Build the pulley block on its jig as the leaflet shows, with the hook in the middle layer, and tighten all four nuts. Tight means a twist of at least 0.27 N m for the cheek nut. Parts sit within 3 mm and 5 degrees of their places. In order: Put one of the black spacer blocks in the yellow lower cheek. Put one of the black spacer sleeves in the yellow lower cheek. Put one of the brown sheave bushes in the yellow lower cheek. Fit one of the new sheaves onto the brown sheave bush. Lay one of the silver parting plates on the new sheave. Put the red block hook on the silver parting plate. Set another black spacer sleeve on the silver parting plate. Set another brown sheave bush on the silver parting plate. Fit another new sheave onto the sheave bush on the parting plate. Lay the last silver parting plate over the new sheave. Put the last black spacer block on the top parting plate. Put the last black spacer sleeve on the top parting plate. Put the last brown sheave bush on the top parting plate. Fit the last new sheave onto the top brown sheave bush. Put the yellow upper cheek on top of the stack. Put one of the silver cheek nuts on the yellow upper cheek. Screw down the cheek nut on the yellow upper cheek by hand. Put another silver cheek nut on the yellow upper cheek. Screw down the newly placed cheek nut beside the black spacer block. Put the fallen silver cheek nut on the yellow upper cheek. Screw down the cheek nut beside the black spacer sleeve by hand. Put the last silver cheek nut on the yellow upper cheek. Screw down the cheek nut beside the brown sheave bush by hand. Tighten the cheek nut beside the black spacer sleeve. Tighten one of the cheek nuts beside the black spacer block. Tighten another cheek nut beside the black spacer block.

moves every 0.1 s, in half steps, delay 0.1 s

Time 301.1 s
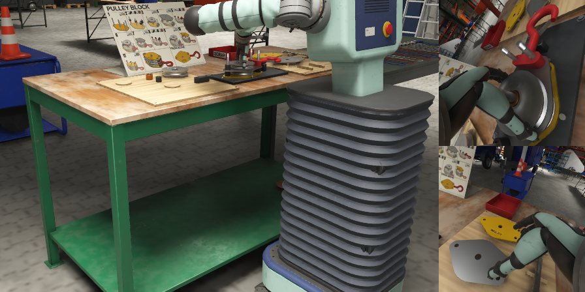C521 R593569784460586467437500577058t513491603i513588604m505536562e675549731 L523591705495600498510498400081t513519599i518407602m504408604e481541623

R469514448 L501480496t501500499i500499499m500498499
R467518441502500499500 L501466496t499501499i500499499
R466522436 L502450499t497502498i500498498m500498498
R464522436 L504430501500496498500t498505497i500494496m500492495
R462520436500500500500 L509422506501490494500t499509493i499488492m500487491
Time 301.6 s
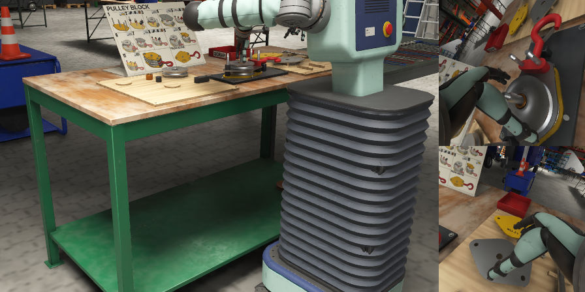C521 R584574771461587468437500577060t513490603i513589604m505536562e678552729 L523584705494600498510499400081t512521598i519406601m504406603e481537623

R461520438500500498500 L517438516505482489500t502507494
R461520439e479526501 L525460526508474485500m500493495
R462520442e478530499 L526480529508470483500i500497498
R466518445e478528499 L529490527508470483500m500499499
R470512452 L527494527508470483500
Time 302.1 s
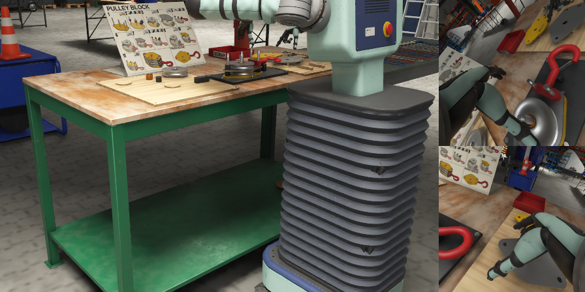C521 R573581754462587469437500578060t513490603i513589604m505536562e674557728 L529571711506600502529501404081t513529591i518394593m504393594e483529629

R478508462502500499500 L527496525508470483500
R489502479 L527498525508470483500
R496498491500500500500 L530498528508470483500
L534500531508474485500
L532500530507480489500
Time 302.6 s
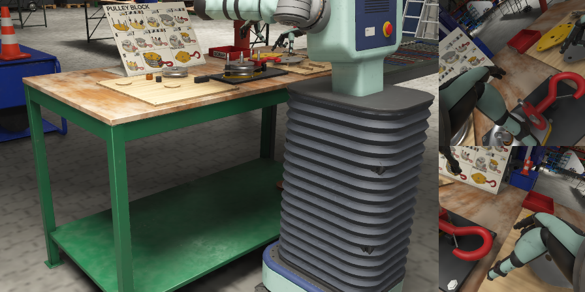C521 R568584747462588469437500578060t513490603i513589604m505536562e671561728 L538570721521597514557499418081t513529591i518393593m504393593e492531641

L519498517504488493500
L506498501
hold
hold
R500498498
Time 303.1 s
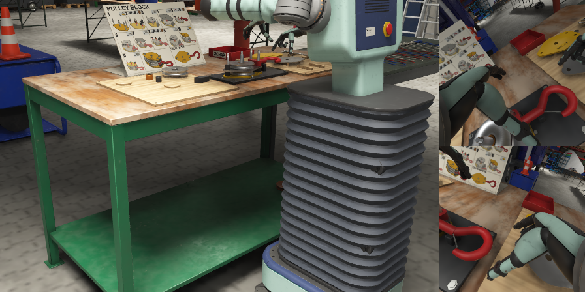C521 R568584747462587469437500578060t513490603i513589604m505536562e671561728 L542571724524596517563498423081t513529591i518393593m504393593e494532643

hold
B501497500
B504486500
B508473500
B512461500
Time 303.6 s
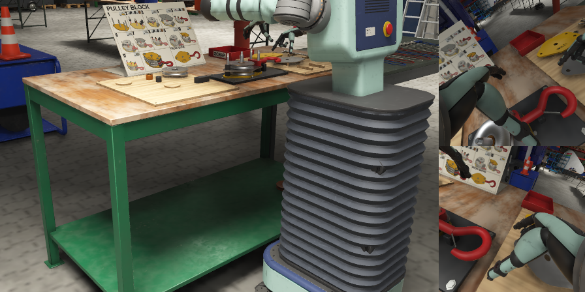C521 R569583748463588470437500578060t513490603i513589604m505536562e673561731 L542570725524595518563498423081t513529591i518393593m504393593e495532646

B515451500
B516445501
B516445501
B516449500
B513457500
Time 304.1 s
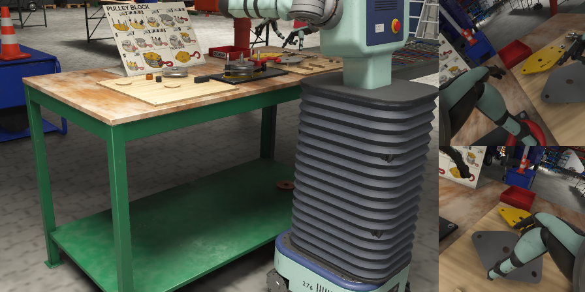C521 R587584775462587469437500578060t513490603i513589604m505536562e690561759 L560571753524596517563498423081t513529591i518393593m504393593e513532673

B509468500
B505482500
hold
hold
hold
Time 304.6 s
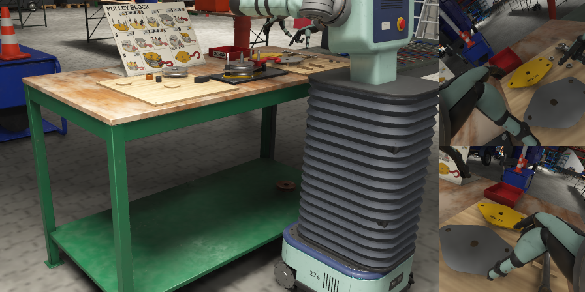C521 R593584785462587469437500578060t513490603i513589604m505536562e695561767 L567571763524596517563498423081t513529591i518393593m504393593e518531680

hold
hold
hold
hold
hold
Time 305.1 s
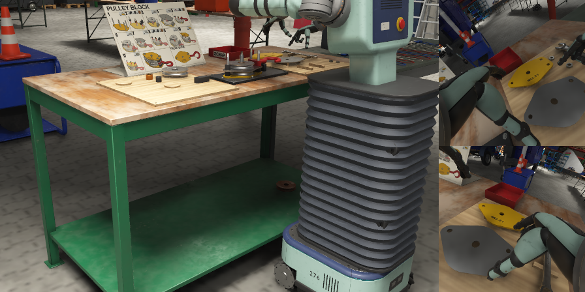C521 R593584785462587469437500578060t513490603i513589604m505536562e696561766 L567571763524596517563498423081t513529591i518393593m504393593e519532681

hold
Lt500498502i499502502m500505502
Lt501494506i498507506m499526505
Lt501488509i496513509m500558492
Lt500485510i496516509m501562472
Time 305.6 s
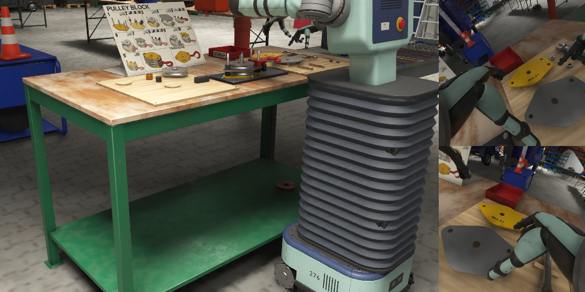C521 R593584785462587469437500578060t513490603i513589604m505536562e696561766 L566571762524596517563498423081t513527593i517395595m503400596e519532681

Lt501487507m502544465
hold
Lt499496501
hold
hold
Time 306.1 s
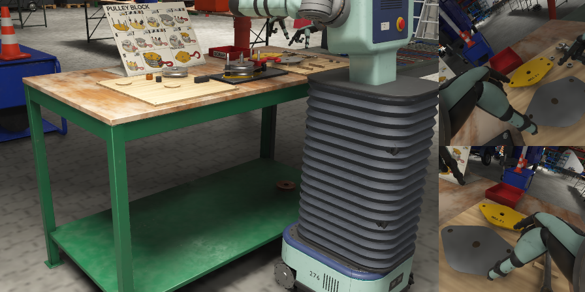C521 R593584785462587469437500578060t513490603i513589604m505536562e696561766 L566571762524596517563498423061t514511603i513410603m505463564e519532681

hold
R499500496 L500514498t500492502i500509502
R499504496 L499532498t500488503i500512503m500500499
R499506496 L497546495t500493501i500506501
R499508496 L497552493t500491501i500508501
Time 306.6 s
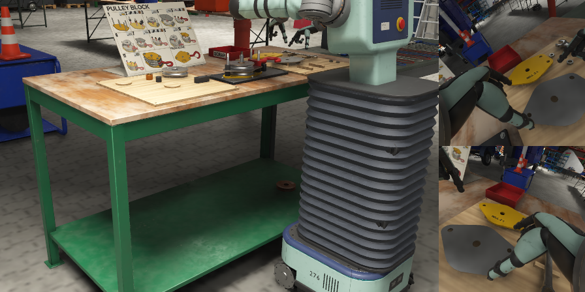C521 R593585785462587469437500578060t513490603i513589604m505536562e695561766 L566576762524596517563498423049t513503605i513419606m505464562e519534681

R497508495 L499548494t500485501i500515501m501500498
R499506496 L501540494t500502500i500499500m501500500
R499502496 L501522496m500500501
hold
Lt500504499
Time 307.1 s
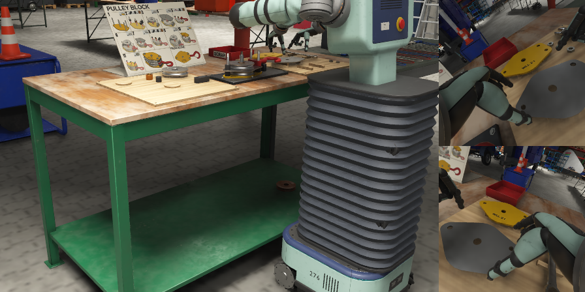C521 R592587784462587469437500578060t513490603i513589604m505536562e695563766 L566587762524596517563498423044t513500605i513422606m505464562e519542680

R501496496
R501498496 L499498496
R500510498 L499510498
R499526498 L500526498
R501538496 L500538498
R503542497 L499546498
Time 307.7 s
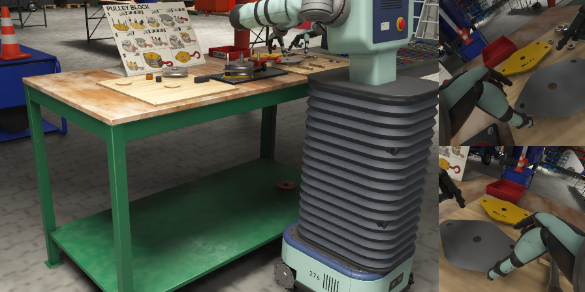C521 R592592784462587469437500577060t513490603i513589604m505536562e695566764 L566591762524596517563498423048t513502605i513420606m505464563e520546679

R501534496 L500538498
R499524496 L500526498
R499512496 L500512498
hold
hold
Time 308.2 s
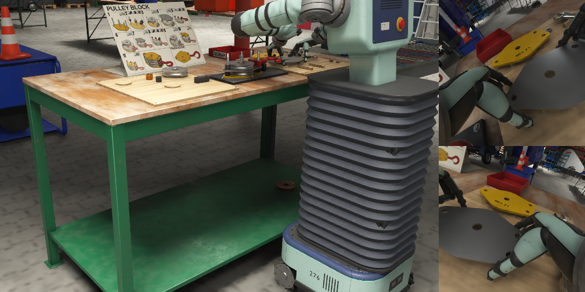C521 R592599784462587469437500578061t513490603i513590604m505536562e695569762 L566599762524596517563498423048t513502605i513420606m505464563e521550679

R500496498
Rt500507501 Lt500498500i500501500
Rt500509501 Lt500492500i500507500
Lt500488500i500510500
Rt500502501i500498501 Lt500489500i500510500
Rt500509502i500489503m500500499 Lt500490500i500510500
Rt500518502i500481504m500500497 Lt500499500i500501500
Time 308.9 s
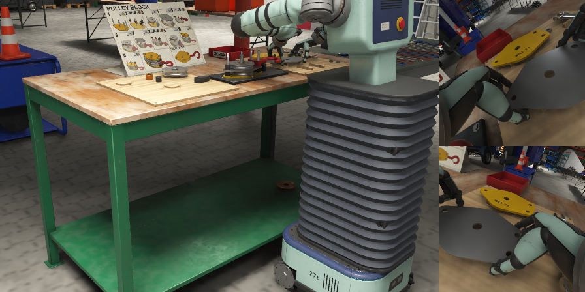C521 R592599784462587469437500578055t513495604i513590604m505536562e695569762 L566599762524596517563498423032t513491605i513430606m505464563e521550679

Rt501525501i501476504 Lt500492499i500508499m500500498
Rm500500497 Lt501484497i501515497m500500497
Rt502526499i501476503m500500497 Lt502479496i502520496
Lm500500497
Rm500500497 Lt503482496i502516496m500500497
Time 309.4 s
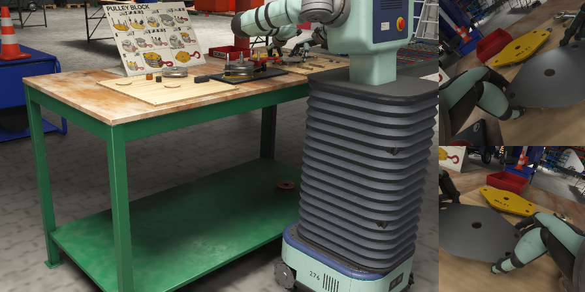C521 R592599784463587469437500578050t512498605i512586605m505536558e695569762 L566599762524596517563498423013t512479603i514443604m505464560e521550679

Lt502490498i501509498
Lt502495500i500504500m500500497
Rm500500498 Lt501500501i499499501
L502494499t502501501i500498501m500500498
Lt502502501i500498501m500499499
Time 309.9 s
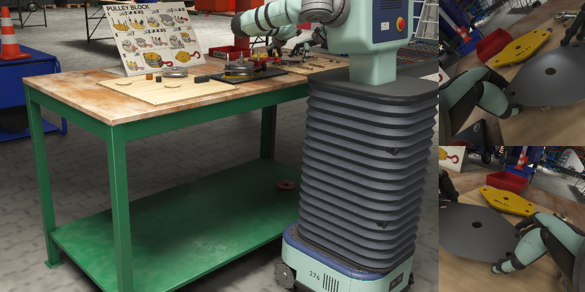C521 R593599784463587469437500578050t512498604i512586605m505536555e695569762 L566599762524596517564498423011t512477603i513444604m505463555e521550678

R497494495t503524500m500501499 L502494499t502502500m500500501
Lt502502500i500499500m500500502
R499492496 L502492499m500500503
L502490499
R499490496 L502490499t502500500i500499500m500500502
R499490496 L501490496m500500502
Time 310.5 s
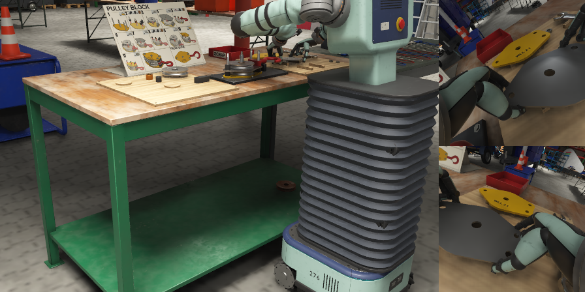C521 R592599784463587469437500578050t512499604i512586605m505537553e695569762 L566599762524596517563498423017t512481604i513440605m505463557e521550679

R499490496 L503490497
R499488496 L502490499
R499486496 L502488499m500500501
R497484495 L500484498t501500500
R499474498 L500474498m500500501e497480505
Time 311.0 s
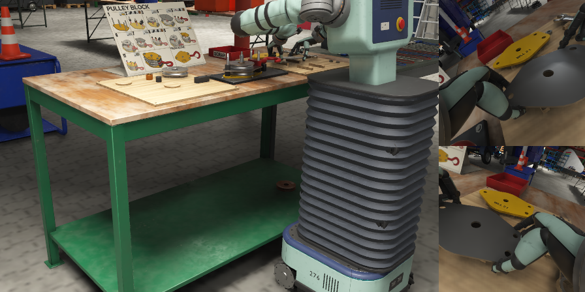C521 R592597784463587469437500578049t512499604i512585605m505537553e695568762 L566597762524596517563498423019t512482604i512438605m505463559e521549679

R499460496 L500462498
R496446491 L497446493
R493436488t500489500i500508498m500499509 L493432486
R481430475t499483500 L480428473t500502500i500498500m500500502
R502516500 L501516502
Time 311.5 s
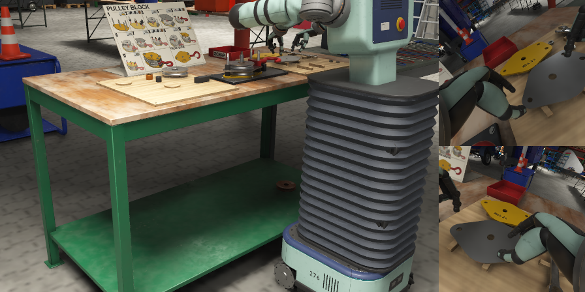C521 R591584782462587469437500578026t514514605i513569607m505536558e693561768 L565584760524596518563498423019t513482604i513439605m505463560e516539677

hold
L509516506m500500501
hold
hold
R497498505500494500500t500495500i500504500 L501504496502492500500t500505500i500496500
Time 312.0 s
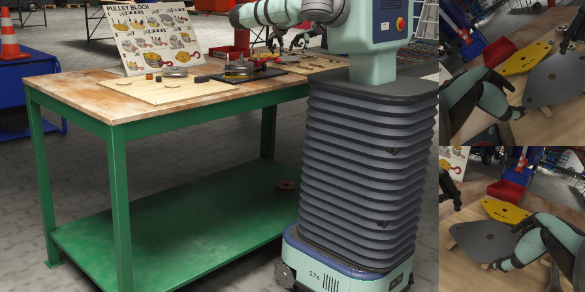C521 R592589784462587469437500578041t513502605i513577606m505536562e695563766 L566588762524596517563498423022t513484604i513437605m505464562e519543679

R495502519500488500500t500490499i500510499 L504512501500484500500t500510500i500490500
R495506530500484502500t500488499i500511498 L505514503500480500500t500515500i500485500
R492508533498480501500 L504512501500478500500t500514500i500487500
R491512531498478501500 L502514499500480500500i500492500
R492518527500480502500 L501516496502482500500
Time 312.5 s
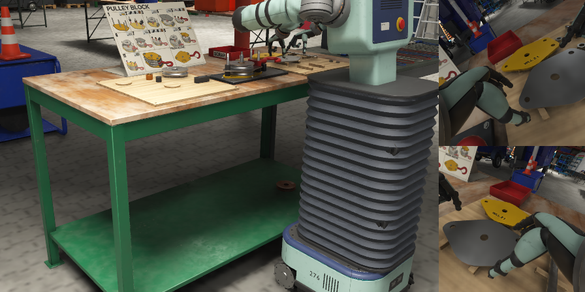C521 R590591790467587463426501567058t513490603i513586605m505536562e691563768 L566592762521596521575498434044t512499604i513422605m505463562e523546682

R495526519500486502500 L503520497502486500500
R498530510500492500500 L500524498
R499526504 L500520498e505506503
R500518498 L501514496500500500500
L501506496
